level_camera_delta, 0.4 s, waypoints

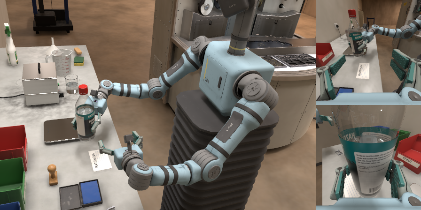R -237 724 956, -24 29 -93, -97 2 25, 71. L -83 657 801, -39 18 91, 92 0 39, 112. Camera 870, 5 53 85, 100 -9 0

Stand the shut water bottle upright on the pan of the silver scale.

R436494546501529500496 L503498495500500500500
